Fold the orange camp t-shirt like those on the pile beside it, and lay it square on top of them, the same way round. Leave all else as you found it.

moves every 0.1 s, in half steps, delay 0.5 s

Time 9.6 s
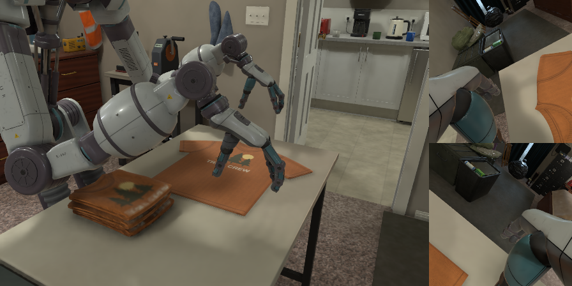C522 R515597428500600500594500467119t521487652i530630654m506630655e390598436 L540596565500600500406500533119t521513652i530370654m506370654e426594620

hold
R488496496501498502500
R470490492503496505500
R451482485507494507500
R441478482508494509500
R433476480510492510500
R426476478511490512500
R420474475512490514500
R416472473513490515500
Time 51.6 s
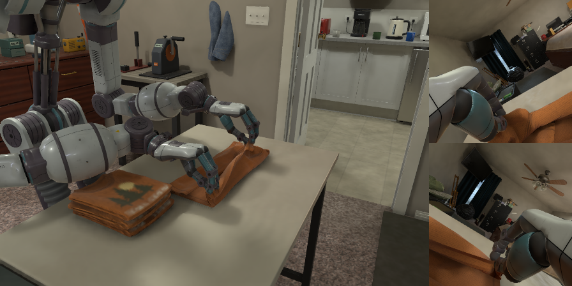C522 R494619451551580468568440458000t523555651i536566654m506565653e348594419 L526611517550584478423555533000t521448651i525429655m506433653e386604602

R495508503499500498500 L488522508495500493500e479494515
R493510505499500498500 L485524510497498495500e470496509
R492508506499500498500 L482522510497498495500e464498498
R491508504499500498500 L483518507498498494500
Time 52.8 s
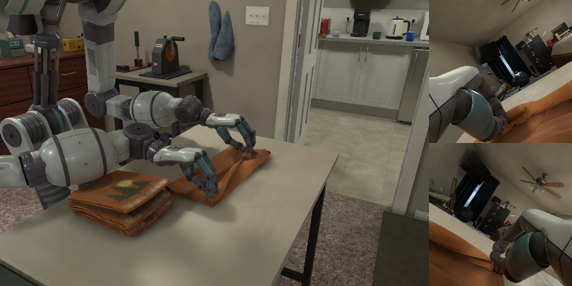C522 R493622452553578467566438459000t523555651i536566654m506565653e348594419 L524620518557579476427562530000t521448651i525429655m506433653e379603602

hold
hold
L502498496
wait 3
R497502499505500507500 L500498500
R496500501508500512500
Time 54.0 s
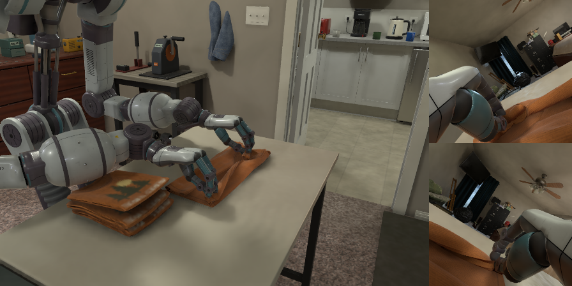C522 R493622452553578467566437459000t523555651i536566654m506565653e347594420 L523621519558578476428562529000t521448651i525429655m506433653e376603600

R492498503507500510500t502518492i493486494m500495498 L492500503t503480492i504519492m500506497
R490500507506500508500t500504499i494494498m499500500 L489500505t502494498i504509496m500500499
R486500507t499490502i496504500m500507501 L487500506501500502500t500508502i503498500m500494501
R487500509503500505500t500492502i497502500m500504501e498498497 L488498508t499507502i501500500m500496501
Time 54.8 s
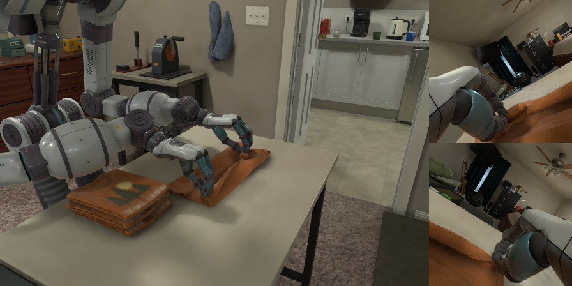C522 R490622454539589476575454453000t521554652i532567655m505566654e349594418 L521620520558578476428562529000t523449652i529429655m506432653e375602601

R481492511502500503500t500497500i500504500m500503500 L479492512501500504500t500503500i500496500m500497500
R481492508t500499500i500501500m500501500 L479492512501500504500t500501500i500499500m500499500
R482492510502500503500t500496500i500504500m500504500 L481492511502500503500t500504500i500496500m500496500
R482490510t500499500i500501500m500501500 L481490511503502505500t500501500i500499500m500499500
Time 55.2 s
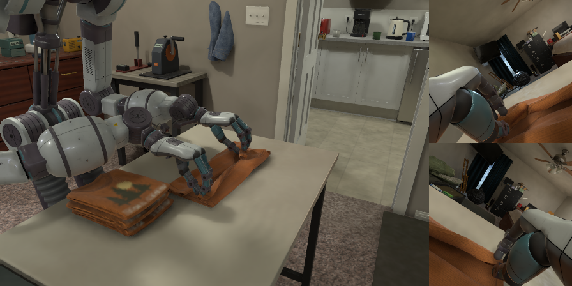C522 R487622455537590477576456452009t521543654i529572655m506572655e348593418 L519619521557579477427561530012t521458654i530427655m506426655e373602603

R482480510502500506500t500496500i500504500m500504500 L485480513504504509500t500504500i500496500m500496500
R485466510504500509500t500499500i500501500m500501500 L488470518505504511500t500501500i500499500m500499500
R488460508505500511500t500495500i500504500m500504500 L491460518505506514500t500504500i500496500m500495500
R488460508507500510500t500499500i500501500m500501500e518500498 L490462517506506515500t500501500i500499500m500499500
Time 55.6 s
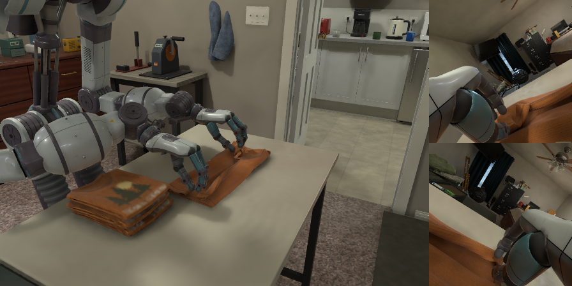C522 R483620457536591478577458452013t521541653i530575655m506575655e347593418 L515618523555581477425559530016t521460653i530424655m506424654e371600606

R487460506507500510500t500496500i500504500m500504500e519500496 L491460518509508516500t500504500i500496500m500496500
R489460505507500510500t500494500i500506500m500506500e523500499 L491462518509508516500t500506500i500494500m500494500
R492460498507498514500t500493500i500507500m500507500 L499462520510510518500
R496458491509498516500 L508462522509512520500
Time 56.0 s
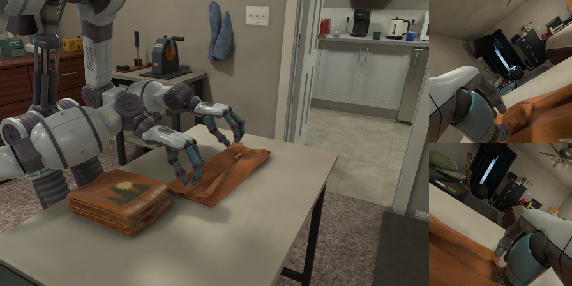C522 R480616459533592480578462451019t521538653i530578655m506578655e346593418 L512614526551584479423555533022t521463653i530421655m506421654e372599613

R498458487510496518500 L515462521512514521500m500499500
R498458487510496518500 L515462521513514523500
R497458485510496518500 L513460523513514523500
R497458488509496516500e539492483 L512460521512514521500
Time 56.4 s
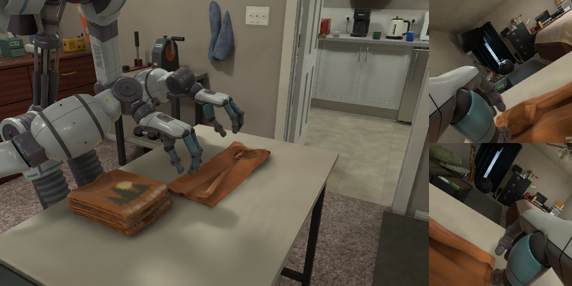C522 R477607461526595485581470450030t521533653i530583655m506583655e349594418 L509606530539590481419544540033t521468653i530415655m506415654e382595625

R497472492505496511500 L507474514507510514500
hold
hold
hold
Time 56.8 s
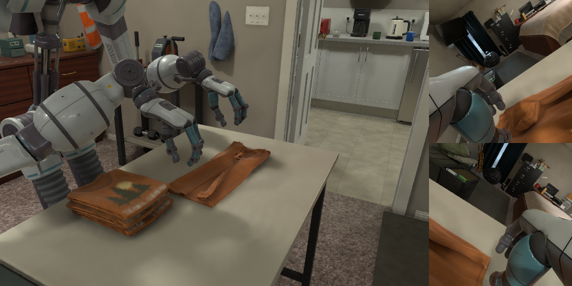C522 R476599458515599491585483451037t521529653i530587655m506587655e355593416 L511599534525596486418529550037t521471653i530413655m506413654e401590636

R500498500
hold
hold
R502502499 L501502502
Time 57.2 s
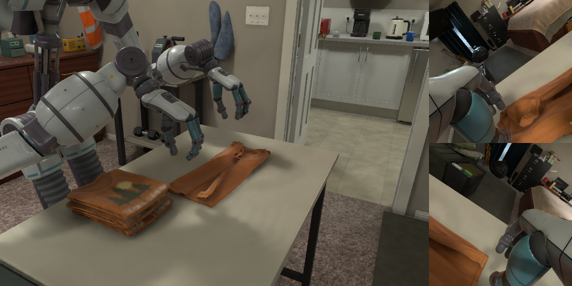C522 R475595457508600495587490452037t521529653i530587655m506587655e361591413 L512595537516598489419520556037t521471653i530413655m506413654e414584642

hold
hold
hold
R504500499501494502500 L502500496502500503500t501501500i500499500m500499500
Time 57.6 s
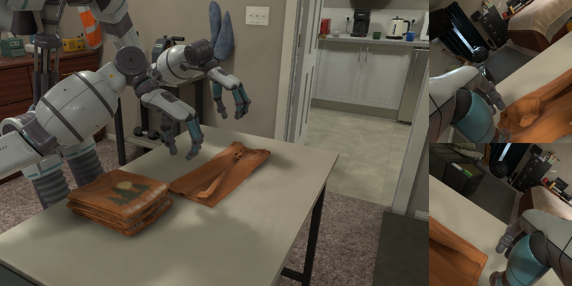C522 R475594457509599495587490452037t521529653i530587655m506587655e361592413 L511594537516598489419520556037t521471653i530413655m506413654e414584642

R506500498501488502500 L507500493503498505500t501502500
R510500493501482502500 L511500488503496508500i500498500m500498500
R510502490501480502500t501501500i500499500m500499500 L513504484504496509500m500499500
R512500492501476502500 L515502483507496510500t500502500i500498500m500498500
R513502494501474502500 L515502483508496512500m500499500
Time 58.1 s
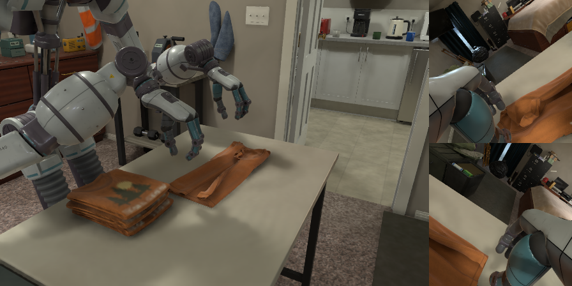C522 R475594457509599495587490452037t521529653i530587655m506587655e361592413 L512595537516598489419520556037t521471653i530413655m506413654e414584642

R514502493501472504500 L514502481506494513500t500503500i500497500m500497500
R513504491501470504500 L515502480506494513500t500501500i500499500m500499500
R513502491502468503500i500499500m500499500 L515502480508494512500t500503500i500497500m500497500
R513504491502466503500t500501500 L515502480508494512500t500501500i500499500m500499500
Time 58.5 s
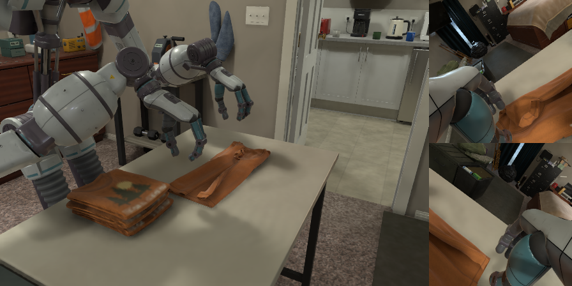C522 R477595457508600496591491460037t521529653i530587655m506587655e361589409 L513595535513599491418516555040t522472653i530412655m506411654e419586639

R516504491502464503500t500503500i500497500m500499500 L514506478507494514500t500504500i500497500m500497500
R517506493501464502500t500501500i500499500m500499500 L514506478507494514500t500501500i500499500m500499500
R517508493501464502500 L514508478506494513500t500504500i500497500m500497500
R515508494502462503500 L514508481508494512500t500501500i500499500m500499500
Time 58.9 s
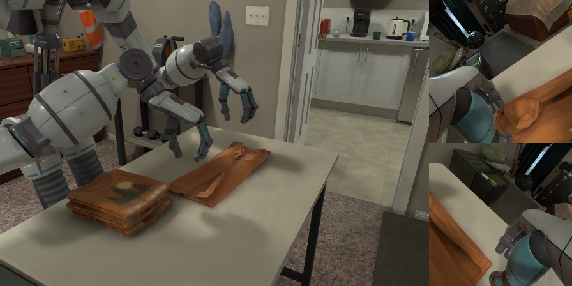C522 R480595455506600497598494480035t522530653i530586655m506586655e361584402 L516596532504600496415505552045t521475653i530409655m506409654e428588632

R514508493502462503500 L514510481508494512500t500503500i500497500m500497500
R515508494502462503500t500501500i500499500m500499500 L511512480506494513500t500501500i500499500m500499500
R514512495501464502500 L509514482506494513500t500503500i500497500m500497500
R514510495501464502500 L509514482505494511500t500501500i500499500m500499500
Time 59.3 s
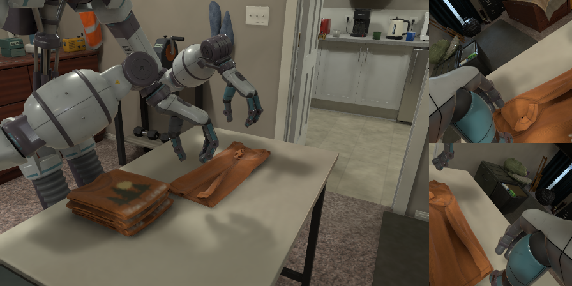C522 R483596454504600498600496504032t522532653i530584655m506585655e362577393 L518596528495600501413495549050t521477653i530407655m506407654e437589623

R512512497501464502500 L510514483507494510500t500503500i500498500m500498500
R513510498501464502500 L509514484506496508500t500501500
R513514498501466502500 L506516484504496509500t500502500i500498500
R512514499501468502500t500501500i500499500m500499500 L504516485503496508500m500499500
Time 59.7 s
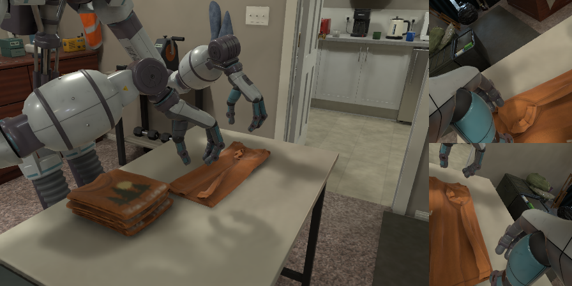C522 R485598453502600499596499529032t522532653i530584655m506584655e365570387 L520599524486599506412485544055t521479653i530404655m505404655e443590616

R511512498501470502500t500503500i500498500 L504518488503494508500
R509510499501470502500t500501500i500499500 L502516489505496507500
R509512499501472502500 L502516489505496507500
R507514500501476502500 L502514492503496505500
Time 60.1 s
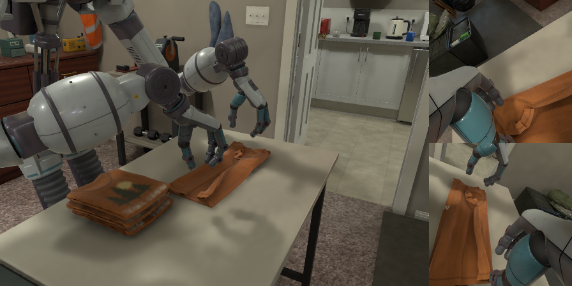C522 R488600452501600499586500552030t522532653i530583655m506583655e369566383 L522601521478597509411477540059t521482653i530402655m505402655e448590609

R507512500501478502500 L501514494501496504500
R506510501500480500500 L499514496501498504500
R506508501500482500500 L498512494502498503500
R506508501500486500500 L498510494502498503500
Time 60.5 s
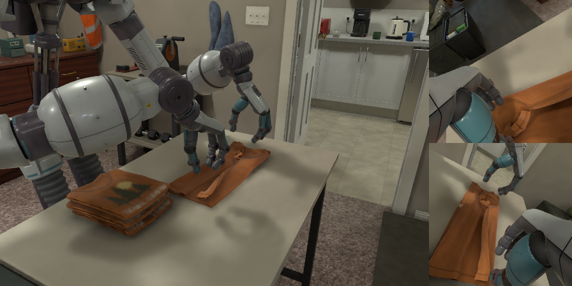C522 R490602452500600499574500567028t522534653i530582655m506583655e374563381 L522604518473596510411471537061t521482653i530401655m505401655e450590605

hold
L502502499
hold
hold
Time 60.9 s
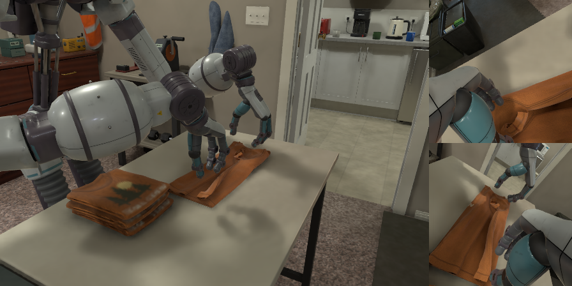C522 R491605452500600500561500579028t522534653i530582655m506583655e378563381 L522607517469595511412467534061t521482653i530401655m505401655e450591602

hold
hold
hold
R497500499
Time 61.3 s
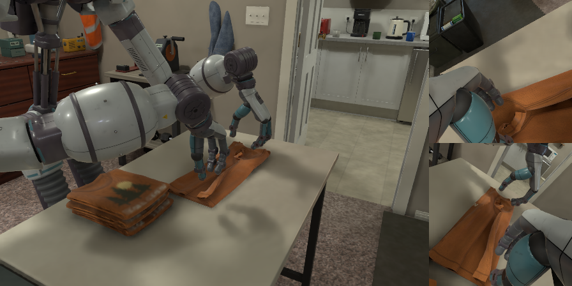C522 R492606452500600500555500584028t522534653i530582655m506583655e380563381 L522609516467594512412465533061t521482653i530401655m505401655e451591601

hold
hold
hold
L497506499
L496510501
